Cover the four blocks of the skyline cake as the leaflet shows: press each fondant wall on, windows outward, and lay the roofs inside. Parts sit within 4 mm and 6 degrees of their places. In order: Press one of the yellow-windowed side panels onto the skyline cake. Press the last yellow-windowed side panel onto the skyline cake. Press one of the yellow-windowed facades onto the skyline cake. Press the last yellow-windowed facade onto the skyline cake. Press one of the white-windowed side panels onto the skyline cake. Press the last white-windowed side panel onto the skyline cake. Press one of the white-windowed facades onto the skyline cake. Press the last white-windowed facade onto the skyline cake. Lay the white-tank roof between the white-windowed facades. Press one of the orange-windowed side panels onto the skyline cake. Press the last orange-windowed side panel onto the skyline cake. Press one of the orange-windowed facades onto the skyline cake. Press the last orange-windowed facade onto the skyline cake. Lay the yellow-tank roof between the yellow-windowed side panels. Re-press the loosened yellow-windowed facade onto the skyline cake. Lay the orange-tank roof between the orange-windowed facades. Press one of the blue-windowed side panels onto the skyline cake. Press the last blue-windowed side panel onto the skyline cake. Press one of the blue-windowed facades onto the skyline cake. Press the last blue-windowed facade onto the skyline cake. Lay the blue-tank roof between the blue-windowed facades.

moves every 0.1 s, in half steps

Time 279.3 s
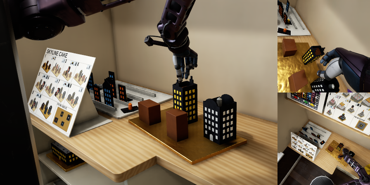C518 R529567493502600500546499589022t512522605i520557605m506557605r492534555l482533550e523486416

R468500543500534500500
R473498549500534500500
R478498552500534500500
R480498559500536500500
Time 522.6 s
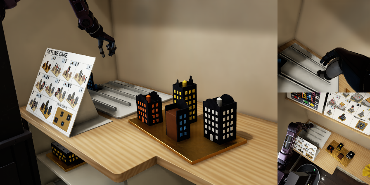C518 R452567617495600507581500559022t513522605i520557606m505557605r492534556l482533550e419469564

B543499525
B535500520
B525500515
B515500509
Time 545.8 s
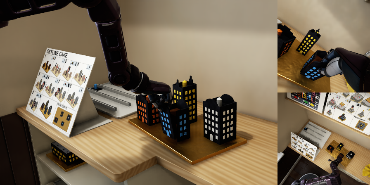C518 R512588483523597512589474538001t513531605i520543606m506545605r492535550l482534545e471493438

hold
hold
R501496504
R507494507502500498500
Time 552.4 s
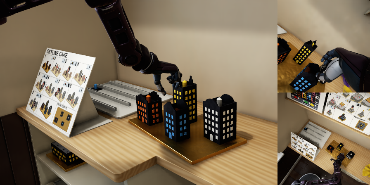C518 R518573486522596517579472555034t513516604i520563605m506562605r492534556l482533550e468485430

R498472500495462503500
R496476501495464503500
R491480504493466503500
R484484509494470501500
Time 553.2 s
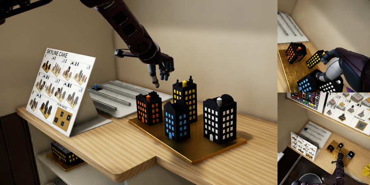C518 R511567489513598517551479583034t513516604i520563605m506562605r492534556l482533550e466487420

R432500543494464501500
R430500543494464501500
R432498543494466501500
R442498543494468501500
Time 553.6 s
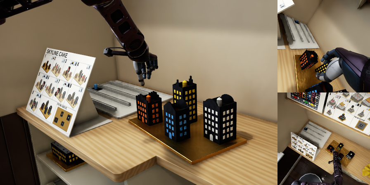C518 R497567497508598515528483594034t513516604i520563605m506562605r492534556l482533550e466486422

R449498547494468499500
R457498550496468499500
R460500553496468499500
R466498556494468499500e513522533
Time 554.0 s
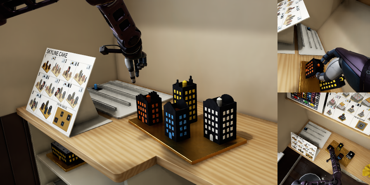C518 R490567506506599513507486599034t513516604i520563605m506562605r492534556l482533550e468487428

R469498559495468497500e514522542
R475496562496470497500e513522546
R478498565496470497500e514528552
R483498574495468497500
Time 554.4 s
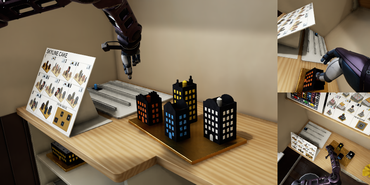C518 R486567518505599511486489598034t513516604i520563605m506562605r492534556l482533550e471490437

R485498583495466497500
R484498587495464497500
R484498587497466495500
R486498577497470495500
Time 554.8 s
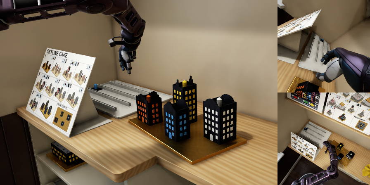C518 R484567534505599509464493593034t513516604i520563605m506562605r492534556l482533550e472498451

R489500563497474495500
R492500537498484498500
hold
R498498502
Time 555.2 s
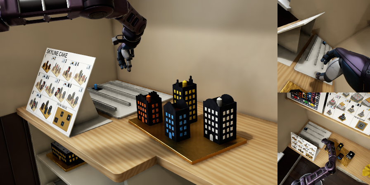C518 R483567541505600508455495589034t513516604i520563605m506562605r492534556l482533550e472502461

hold
R498498500
B503499502
B510497506
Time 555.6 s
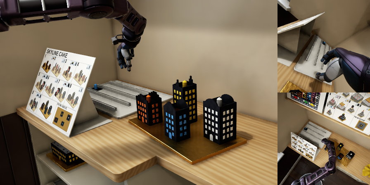C518 R483567542505600509455495589034t513516604i520563605m506562605r492534556l482533550e471502461

B521494512
B533491519
B543488525
B551485530
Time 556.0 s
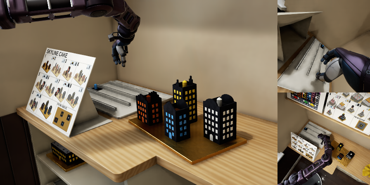C518 R475567565504600509449495586034t513516604i520563605m506562605r492534556l482533550e469502481

B557484534
B562483537
B565483539
B565483538
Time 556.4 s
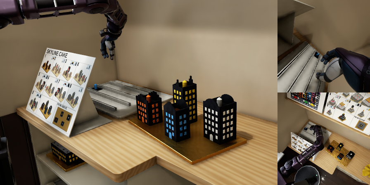C518 R458567604503600509440495580034t513516604i520563605m506562605r492534556l482533550e462502518

B562483536
B557484534
B551486531
B542488525
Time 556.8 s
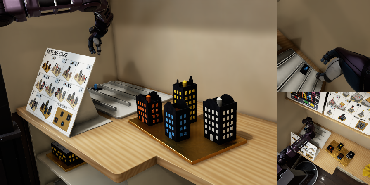C518 R440567637503600509433495574034t513516604i520563605m506562605r492534556l482533550e452502553

B533490519
B522494513
B510497506
hold
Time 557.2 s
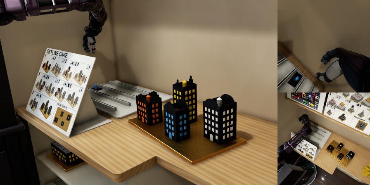C518 R433567648502600509430495572034t513516604i520563605m506562605r492534556l482533550e446502567

hold
hold
hold
hold
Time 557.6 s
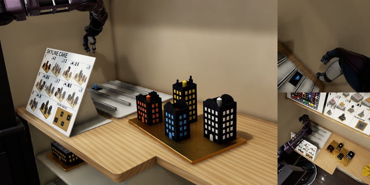C518 R434567647502600509431495572034t513516604i520563605m506562605r492534556l482533550e447502567

hold
hold
hold
hold
hold
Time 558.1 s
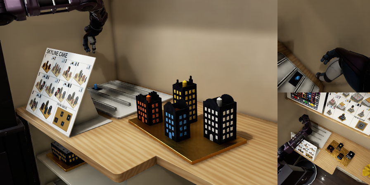C518 R434567647502600510431495572034t513516604i520563605m506562605r492534556l482533550e446502567

R498524499
R500550496
R503580495
R505598496
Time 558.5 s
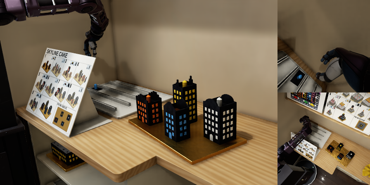C518 R434575647502600509431495572034t513516604i520563605m506562605r492534556l482533550e445504570

R502608497
R497610496
R494604494
R494592494
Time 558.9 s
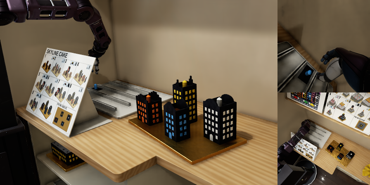C518 R434596646502600509430495572034t513516604i520563605m506562605r492534556l482533550e439512578

R496576495
R497562498
R498548499
R498536499
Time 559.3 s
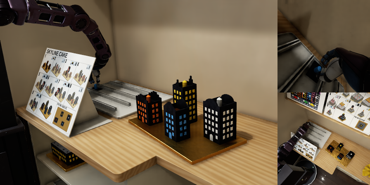C518 R434610646502600509430495572034t513516604i520563605m506562605r492534556l482533550e433522583

R498518499
hold
hold
hold
hold
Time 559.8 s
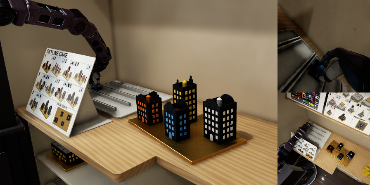C518 R434612646502600509431495572034t513516604i520563605m506562605r492534556l482533550e431525584

R499498497
hold
hold
R497498496
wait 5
Rt500505500i500495500m500495500
hold
Ri500495500m500495500
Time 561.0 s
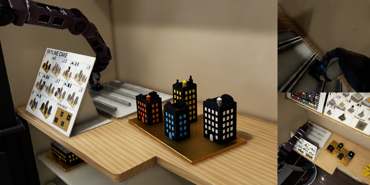C518 R434612646502600509431495572027t513519604i520559605m506559605r492534556l482533550e432525584

Rt500503500i500495500m500495500
Rt500503500i500495500m500495500
Rt500503500i500495500m500495500
Rt500503500i500495500m500495500
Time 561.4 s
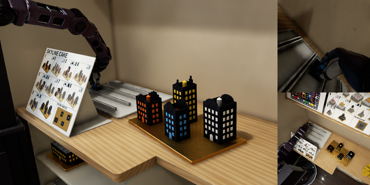C518 R434612646502600509431495572018t513523604i520553605m506553605r492534556l482533550e432525584

Rt500503500i500495500m500495500
Rt500503500i500495500m500495500
Rt500504500i500495500m500497500
Rt500499500i500495500m500501500
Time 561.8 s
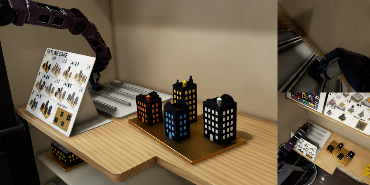C518 R434612646502600509431495572011t513525605i520548606m506549606r492534556l482533550e432525584

Rt500501499i499499499m500498499
Ri499500499r500500499
Rt500503500
hold
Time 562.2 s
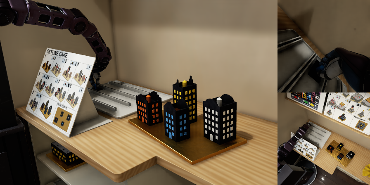C518 R434612646502600509431495572012t513524604i520547605m506549605r492534555l482533549e432525584

R498494499r500500499l500500499
R498474499500498500500
R500448500
R500416500500498500500
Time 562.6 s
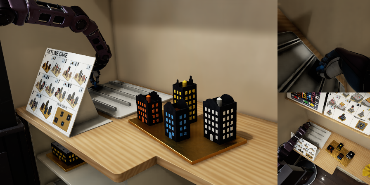C518 R434608646502600509430495571011t513524605i520548605m506549605r492534554l482533549e434521583

R498394499500498500500
R498382499500496500500
R499382497
R499394497
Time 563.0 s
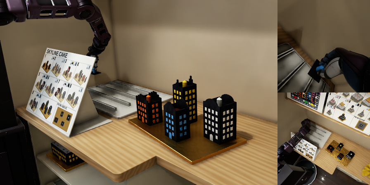C518 R435587646502600510429495570011t513524605i520548605m506549605r492534554l482533549e442508574

R497408496497496501500
R499428486497494501500
R503448474500492500500e519484465
R511470451500490500500e523486455
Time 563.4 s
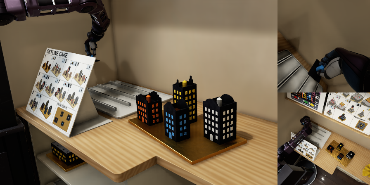C518 R435572643502600509426495568011t513524605i520548605m506549605r492534554l482533549e447503567

R516486434500488500500
R518496423499486502500
R514500430500488500500
R508500456500492500500
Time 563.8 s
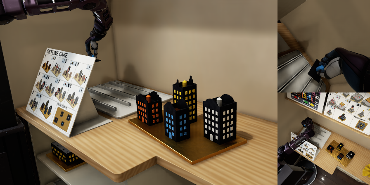C518 R439571631501600510421495561011t513524605i520548605m506549605r492534554l482533549e451500557

R502500480
hold
hold
hold
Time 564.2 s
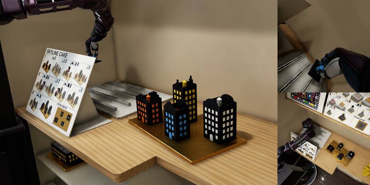C518 R439571628501600509420495560011t513524605i520548605m506549605r492534554l482533549e452499555

hold
hold
B496500498
B488500494
B479501489
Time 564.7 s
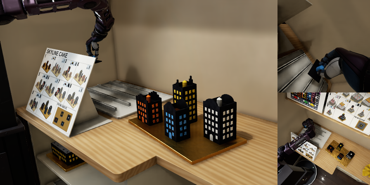C518 R441571627501600509421496561011t513524605i520548605m506549605r492534554l482533549e453499552

B470502484
B462502479
B455502476
B449503473
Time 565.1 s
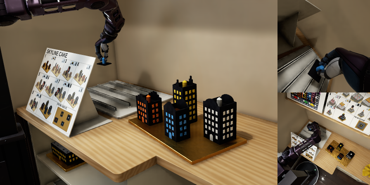C518 R453571611502600509424495565011t513524605i520548605m506549605r492534554l482533549e463499533

B444503470
B439503467
B435504465
B434504464
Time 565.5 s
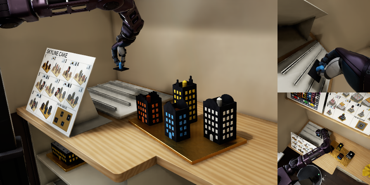C518 R478571575503600509431495572011t513524605i520548605m506549605r492534554l482533549e478499500

B434504464
B434504464
B434505465
B437504466
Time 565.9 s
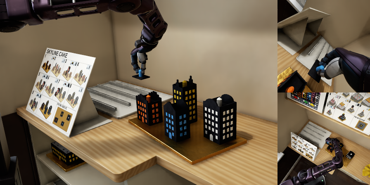C518 R498571536503600509439495579011t513524605i520548605m506549605r492534554l482533549e491499461

B442503468
B448503471
B453503475
B459502478
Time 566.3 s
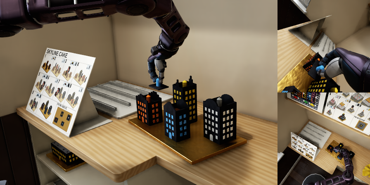C518 R512571502504600509446495584011t513524605i520548605m506549605r492534554l482533549e498499429

B466501482
B474501486
B484501491
B492500496
